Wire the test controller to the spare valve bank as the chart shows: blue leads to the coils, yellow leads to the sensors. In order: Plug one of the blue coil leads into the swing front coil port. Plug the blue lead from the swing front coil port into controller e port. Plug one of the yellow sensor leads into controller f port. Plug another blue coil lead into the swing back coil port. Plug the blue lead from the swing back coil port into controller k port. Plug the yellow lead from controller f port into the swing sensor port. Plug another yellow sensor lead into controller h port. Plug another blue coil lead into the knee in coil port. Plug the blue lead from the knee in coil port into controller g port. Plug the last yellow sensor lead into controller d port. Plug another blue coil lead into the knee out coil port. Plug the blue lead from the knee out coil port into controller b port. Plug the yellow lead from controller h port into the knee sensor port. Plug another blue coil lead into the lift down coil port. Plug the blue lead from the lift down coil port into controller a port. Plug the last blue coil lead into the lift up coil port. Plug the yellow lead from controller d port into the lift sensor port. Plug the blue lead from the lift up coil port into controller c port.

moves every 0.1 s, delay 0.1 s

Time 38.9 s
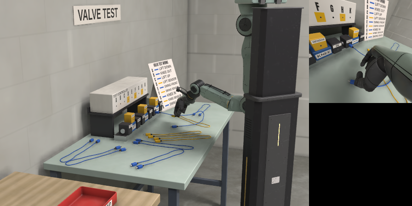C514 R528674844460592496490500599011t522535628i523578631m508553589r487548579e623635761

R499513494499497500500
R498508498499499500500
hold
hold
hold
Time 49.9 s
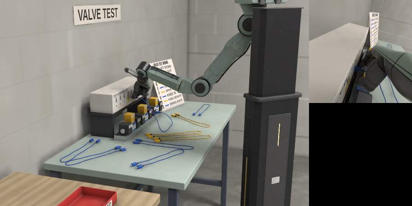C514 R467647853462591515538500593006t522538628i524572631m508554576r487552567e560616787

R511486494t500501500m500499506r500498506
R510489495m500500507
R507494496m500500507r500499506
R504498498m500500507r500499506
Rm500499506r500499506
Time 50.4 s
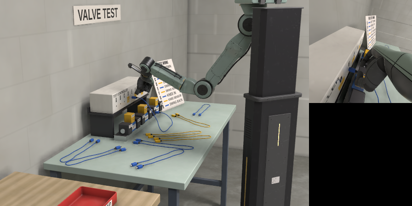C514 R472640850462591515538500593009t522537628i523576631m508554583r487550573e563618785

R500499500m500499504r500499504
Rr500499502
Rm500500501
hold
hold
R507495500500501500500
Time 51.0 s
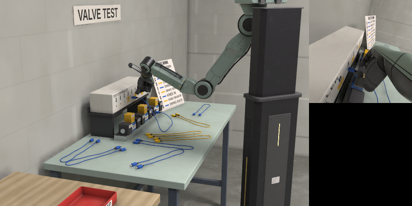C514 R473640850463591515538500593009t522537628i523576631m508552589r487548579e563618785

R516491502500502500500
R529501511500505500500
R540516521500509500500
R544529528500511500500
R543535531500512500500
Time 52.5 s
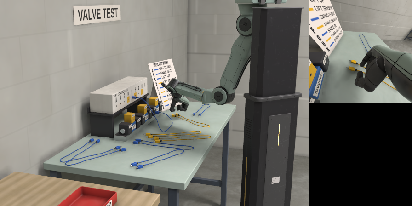C514 R531679889473591532578501563009t522537628i523576631m508552589r487548579e589628791

R498507503
hold
hold
hold
hold
R502502502497497498500
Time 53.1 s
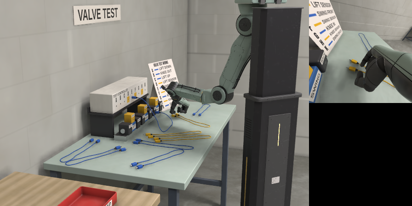C514 R531682890474591533579500562009t522537628i523576631m508552589r487548579e588628792

R504505504494495495500
R505508505493494494500
R505510504493494494500
R503512503495495495500
R502512501497497497500
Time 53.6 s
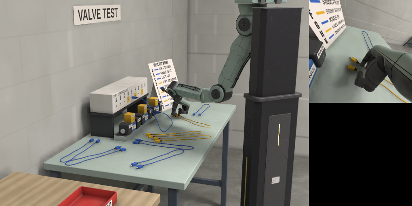C514 R533686892480596521572500569009t522537628i523576631m508552589r487548579e587626795

R501509501
R499506502
R496504504500500499500
R494502506500500500500
R493501507501500502500
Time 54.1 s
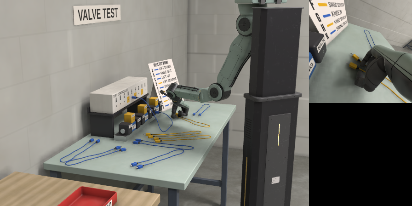C514 R532690893482597519571500571009t522537628i523576631m508552589r487548579e585625798

R493500507503500503500
R494500506505500505500i500499500
R495501505507500507500
R496502503507500507500
R497503502505500505500
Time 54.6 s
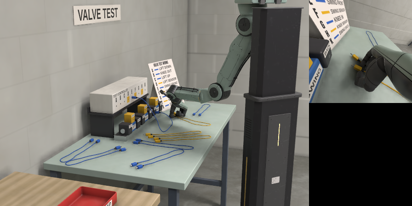C514 R529691897474593527571500570008t522537628i524575630m508552589r487548579e585625798

R499503501503500503500
Rt501500501
hold
hold
Rt500500501
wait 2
R499502502t500502500i501497500
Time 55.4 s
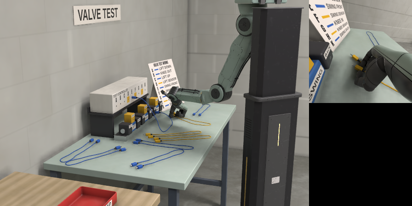C514 R528691897470590530571500570007t523538628i524575630m508552589r487548579e586626796

R499502503t500504500i501495500
hold
Ri500495500
R500502500t500501499i500497498
Rt501509496i502490495m500500497r500501497
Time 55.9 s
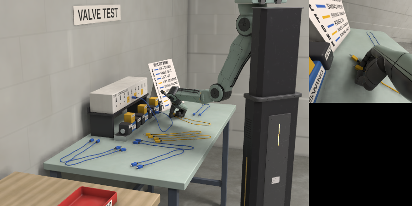C514 R528691898470590530571500570002t523540628i524571631m508552589r487548579e586626797

Rt501517492i503484491m500500496r500500496
Rt502518492i503483491m500500496
Rm500500496r500500497
Rt502518491i503482490m500500496r500500497
Rm500500496r500500497
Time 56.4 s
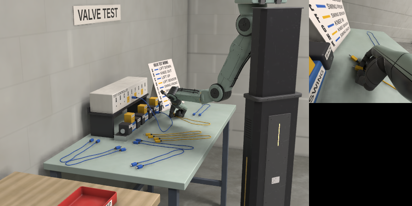C514 R527691898470590530571500570000t522542628i526569631m508553584r487548575e586626797

Ri501482489m500500496r500501497
Rt503518491m500500496r500501497
hold
Rm500501497r500501497
hold
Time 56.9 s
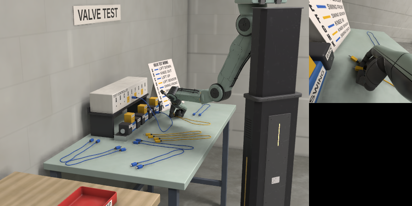C514 R527690898470590530571500570000t521542628i525570631m508553578r487549570e586626797

R501500499
R502491499i504481488r500502499
R501476500500500501500t504517492i504482490
R501457501502499503500t503513494i503486492m500501499r500501499
R501444502504498504500t503511495i503488493
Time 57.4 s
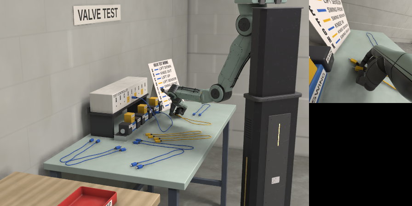C514 R528685898469590530571500570000t521542628i524570632m508554576r487552567e587626796

R502437502506498506500t503513494i503486492
R501432503507498508500t503514493i502485491
R501432504507498508500t503516492i502483490
R502431504508497508500t504518491i504481489
R502431504508497509500t504519490i504481488
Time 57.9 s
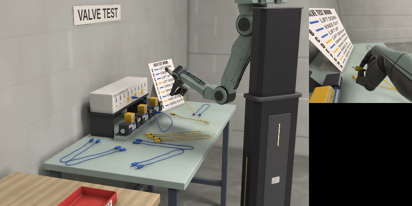C514 R528650900458582539568501573001t520542628i524570632m508555575r487552567e591628793

R502431504508498509500t504519490
R501430504508497509500
R501431504507497510500
R502431504507498510500
R502431504507498509500t504517492i503482489
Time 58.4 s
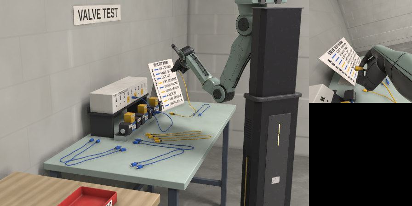C514 R528610902442566547564501577001t520542628i525569632m508555575r487552567e589627798

R502431503507497509500t504518491i503482488
R502431504507497510500t504514493i502485491
R502431504507498510500t504510496i502489494m500500499r500500499
R502431503507498509500t503509496i502490494
R502432503506498508500t503509496m500499500
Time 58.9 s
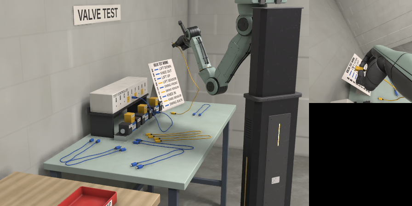C514 R529571904430548552560502580001t520542628i524569632m508555575r487552567e582618811

R502435502505499507500t503510496i502489494r500500501
R502441499504500505500m500500501
R502448496503501503500i502490494
R502456492502502501500t503509496
R503464488501504500500
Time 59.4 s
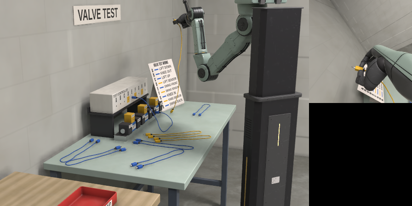C514 R530536905424535555559502580001t521542629i524569632m508554575r487552567e571602827

R504473484501505499500
R504480481502506498500t502511495
R504488478502508497500
R505496474502509497500t502512494i502488493
R506499471502510496500t503514493i503486491
